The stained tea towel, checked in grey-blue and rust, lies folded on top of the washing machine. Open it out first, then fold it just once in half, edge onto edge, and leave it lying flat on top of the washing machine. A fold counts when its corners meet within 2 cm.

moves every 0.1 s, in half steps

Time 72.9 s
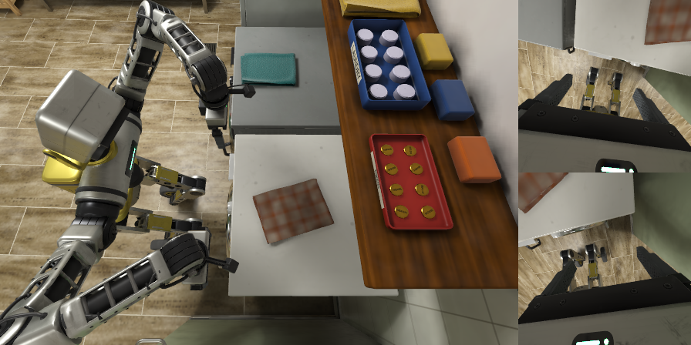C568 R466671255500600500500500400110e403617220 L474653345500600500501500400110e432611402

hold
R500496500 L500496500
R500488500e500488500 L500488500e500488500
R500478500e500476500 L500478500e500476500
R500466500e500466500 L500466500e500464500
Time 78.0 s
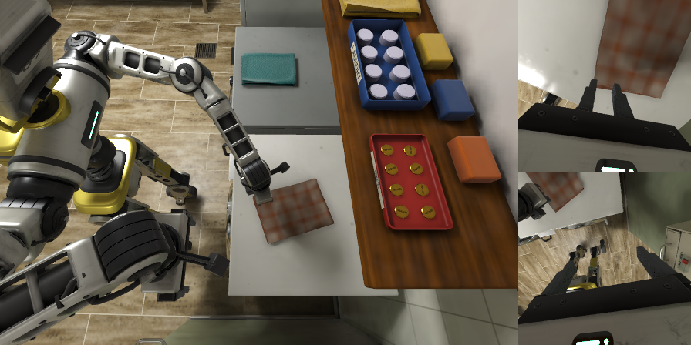C568 R466623255500600500500500400110e403569220 L506696308511599503528500404028e459618361

hold
hold
hold
L501518502
L501536502
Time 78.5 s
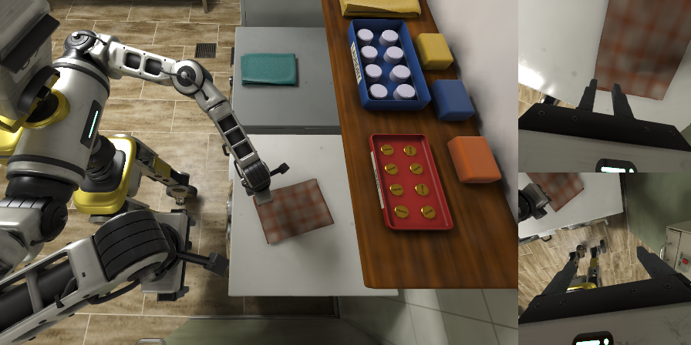C568 R466623255500600500500500400110e403569220 L506699308511599503528500404028e459620361

L498546501
L500546500
L500540500e496540495
L500532500
L500524500500498500500
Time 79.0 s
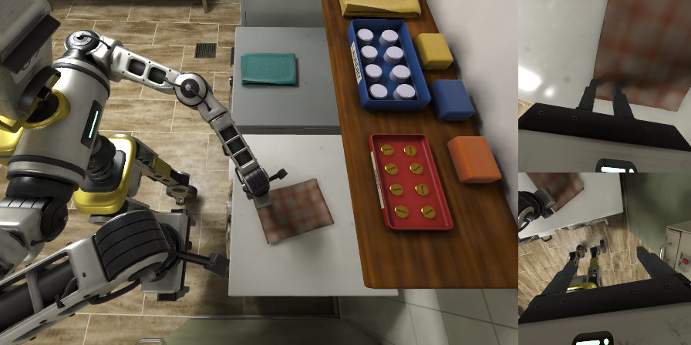C568 R466624255500600500500500400110e403569220 L506710308511599503528500404028e457629359

L500518500
L500512500
L500510500
hold
hold
hold
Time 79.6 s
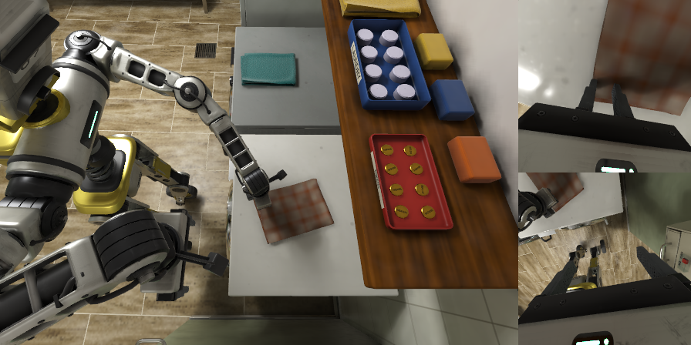C568 R466623255500600500500500400110e403569220 L506711308512599503529500404028e457631358

L500504500
L500500500
L500500500
L500500500500500500490
L497500499500500500490
L497500499500500500490
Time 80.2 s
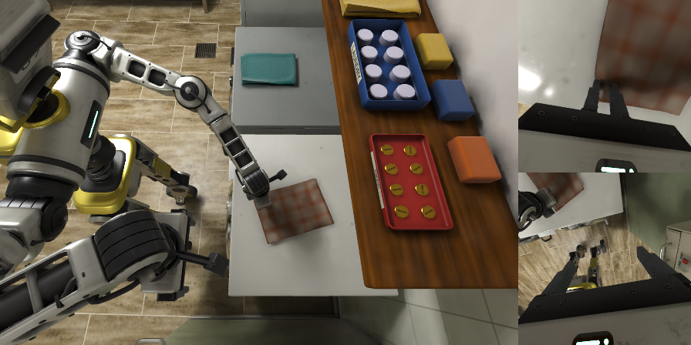C568 R466623255500600500500500400110e403569220 L505711308511599503529500404018e457631358

L497500499500500500491
L497502499500500500493
hold
L497500499500500500495
L496496499
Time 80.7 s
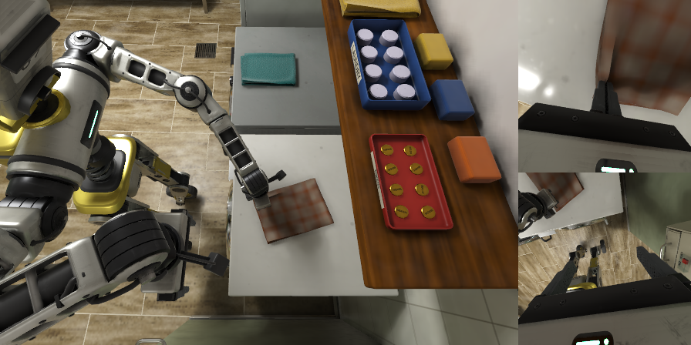C568 R466623255500600500500500400110e403569220 L505711308511599503529500404002e457630359

L498490501
L500480500
L500472500
L500462500
L501456502
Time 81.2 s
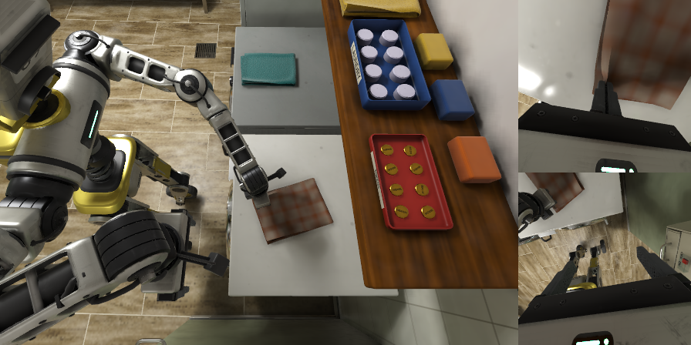C568 R466623255500600500500500400110e403569220 L504706308512599503529500404002e458626361

L500470500
L500490500
hold
hold
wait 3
R499498498499502498500
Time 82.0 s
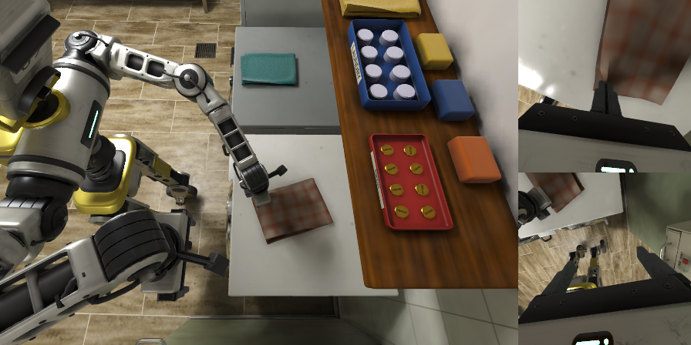C568 R466623255500600500500500400110e403569220 L505701308511599503529500404002e459623362

R496496495501506496500
R493496492500508494500e479498498
R491494486500512494500e471494501
R491490484501516491500e464496499
R488490483503518489500e458500494
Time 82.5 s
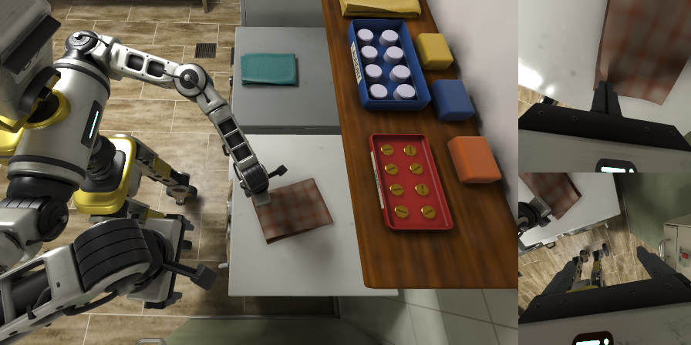C568 R465622253505600500492500400110e397569219 L505701308511599503529500404002e459623362

R486490481504520486500e451502492
R483490480505522484500e445504492
R481492481507526483500e439508494
R479494481510526484500e437512494
R478494482512526484500e437518493
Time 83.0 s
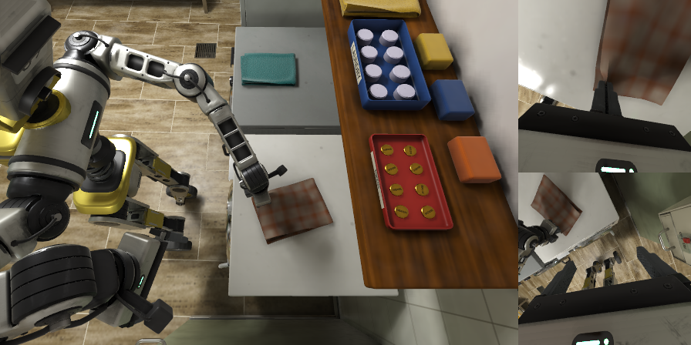C568 R460620247519598503472509404110e382571217 L505701308511599503529500404002e459624362

R479496486515526483500e436524491
R480498490517526482500e438528490
R481500493517526482500e441532491
R482502497520524483500e443536493
R482504502522520483500e448542493
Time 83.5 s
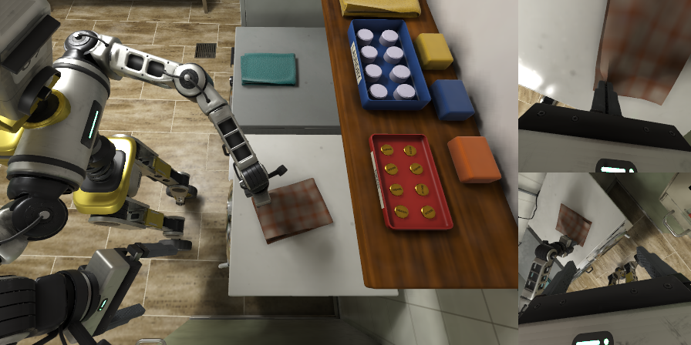C568 R455619244537592511453529417110e365579214 L505701308511599503529500404002e459623362

R485504507522518485500e453544492
R488504510522518485500e460546492
R492504513523516486500e467544494
R492502515521512487500e471542494
R493502517520508490500e477538495
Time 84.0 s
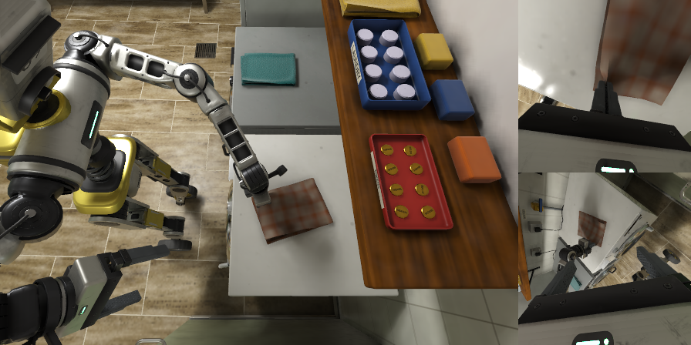C568 R451620247554581524447555436110e355591212 L505701308511599503529500404002e459623362

R495502516518508490500e482536495
R496500514515506493500e486528496
R497500511513504494500e491524497
R497500511509502495500e492522496
R498500507505502496500
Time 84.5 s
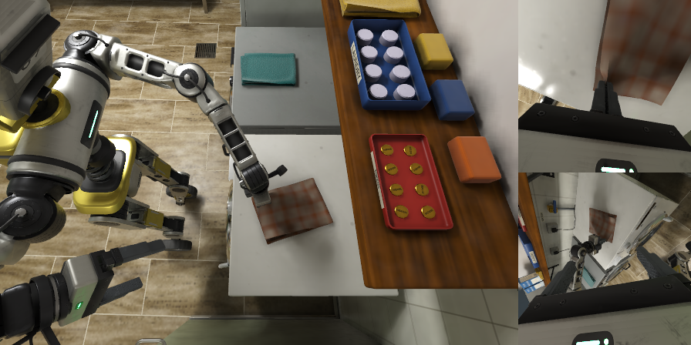C568 R450620251560573532448567447110e351599211 L505701308511599503529500404002e459623362

hold
hold
R501528504507500508460
R502558508511502515460
R504584511515502522460
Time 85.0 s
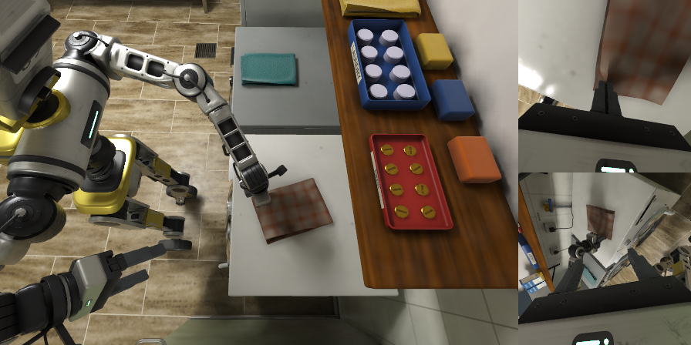C568 R450626252557574535444566451070e352599210 L505701308511599503529500404002e459623362

R503598516519502528480
R500604521520502529500
R496606522519502528500
R491604524518502524500
R487602525515502522500
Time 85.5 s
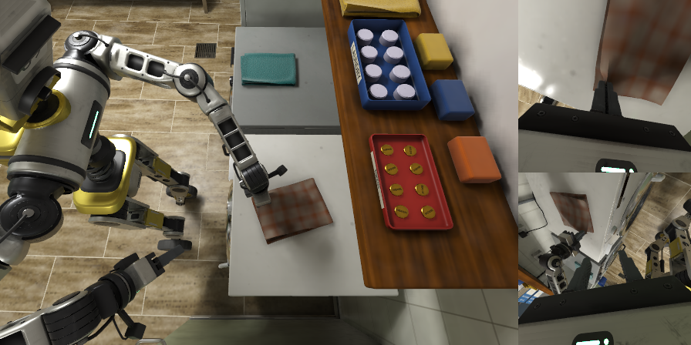C568 R450654257538579548427558463050e363598205 L505701308511599503529500404002e459623362

R484600528513500521500
R480600529512500517500
R475598533509500514500
R471596534506500511500
R470594539505498509500
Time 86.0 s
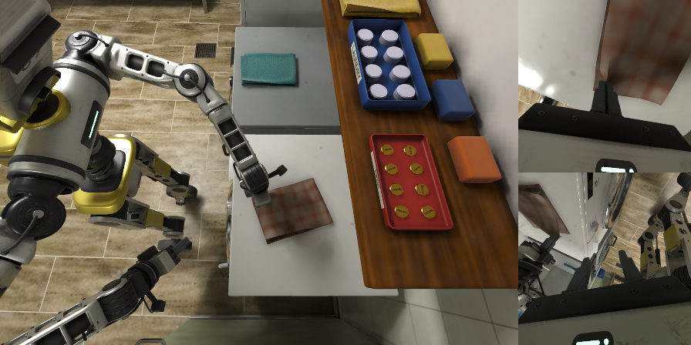C568 R444682266526579556419549468050e377604200 L505701308511599503529500404002e459623362

R471590541506498505500
R476578537505500503500
R481562533504500501500
R490536520
hold
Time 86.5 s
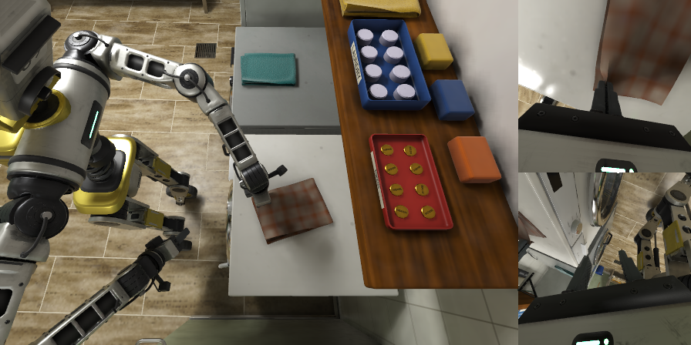C568 R438700275523577560418548470050e387616198 L505701308511599503529500404002e459623362

hold
hold
hold
hold
R501500497
hold
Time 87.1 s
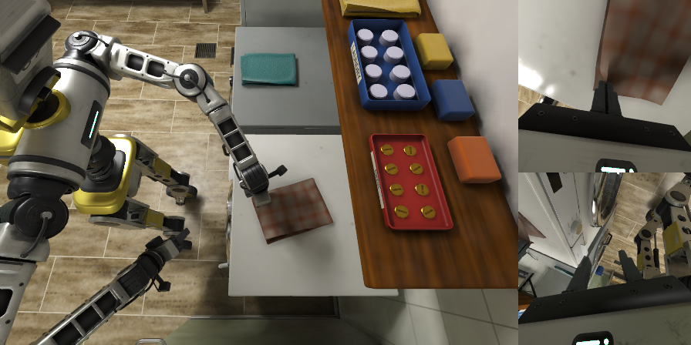C568 R438700275523577560418548469050e387616198 L505701308511599503529500404002e459623362

R502500499
hold
hold
R497524518502500499500
R495550537506502498500
R503558558511504494500
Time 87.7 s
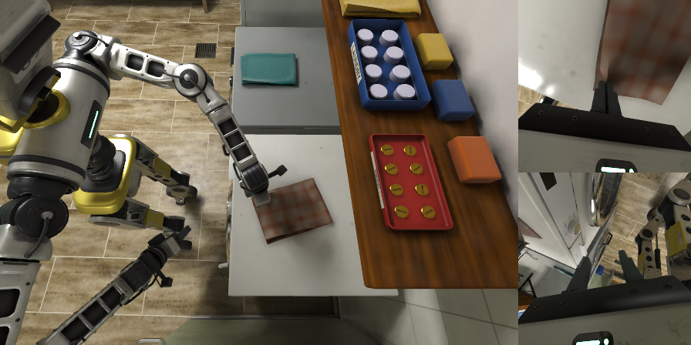C568 R438706279524576561418549471050e390622198 L505701308511599503529500404002e459623362

R516552572514508491500
R538530580520514490500
R560504578524520488500 L500498500
R572480563526524490500 L500480500497500499500
R575466546525526494500 L500458500494500495500
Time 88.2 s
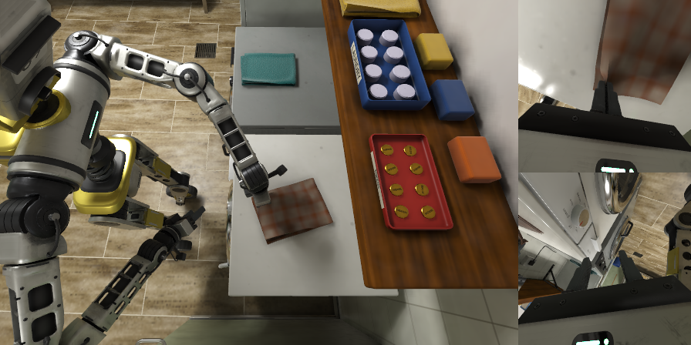C568 R449711299539560570420560493050e396647203 L505700308512599503529499404002e459622362

R574458529525526499500 L504430499490500495500
R572456517523528501500e485552526 L506408498487500493500
R567456506521530506500e477554528 L510398497487500492500
R560458498521530508500e479550527 L510398497487500492500
R558460490520528510500e482546529 L513398496485500492500
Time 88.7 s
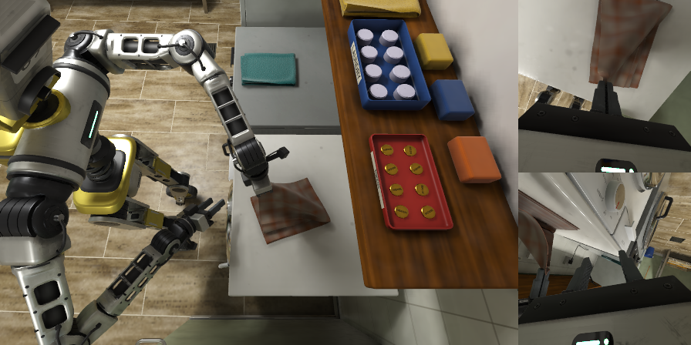C568 R466701303554548569421556523050e393661210 L506679307519598493528488405002e460607372

R557462486521528512500e481546533 L516398497484500490500
R552464484521528512500e483548539 L518398497484500490500
R548466481519526515500e485552545 L519398494487500492500
R547468477520526517500e490550547 L523398493484500490500
R545470475519528515500e495548550 L525400494481500487500
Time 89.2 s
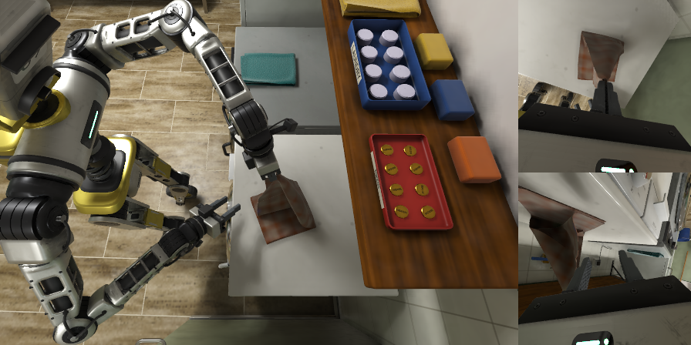C568 R480691299565543562424539553050e389673220 L511651306527594480527473407002e458595379

R542472474519528515500e499546551 L531402492479500488500
R540472475520526517500e507544555 L539402490479500488500
R540472473520526517500e514540558 L544404488479500488500
R538474473520526517500e519536559 L546406488481500487500
R534476475517522514500e520532559 L543416489483500486500
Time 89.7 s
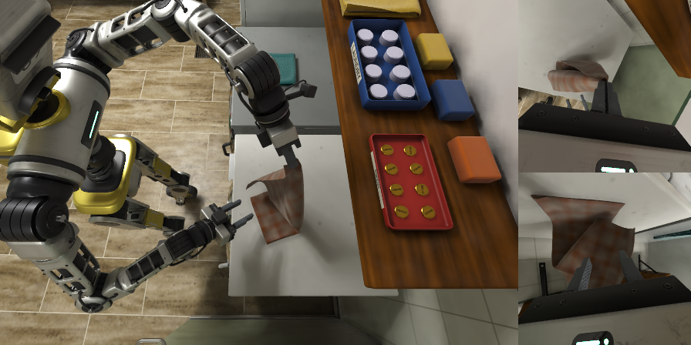C568 R493682292573544552438513577050e391685235 L522621304538584462522452415002e455590379

R529482478514518512500e522526556 L538430488484500488500
R522486485512516511500e519520547 L533446492487500492500
R515490489509512508500e515514533 L525460494492500494500
R508492493505506503500e508508518 L513478496494500495500
hold
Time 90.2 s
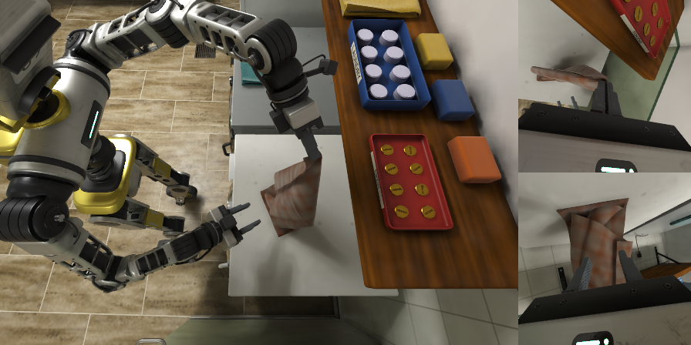C568 R498679288575545547447500585050e396689246 L529608302544577454518443420002e454588373

L503500501
R500500500500500500500
hold
hold
hold
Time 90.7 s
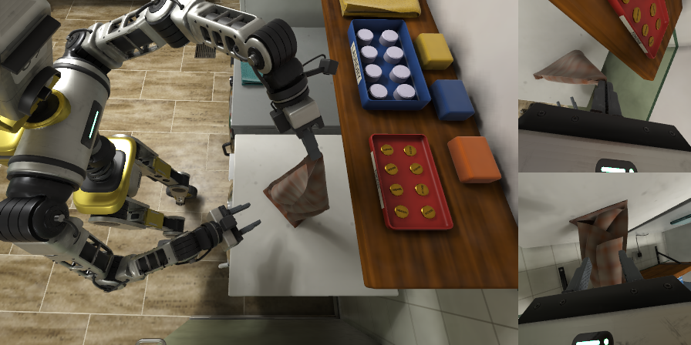C568 R498679288576545547447499585050e396689246 L530608302544577454518442420002e454589373

hold
R498500501
hold
hold
hold
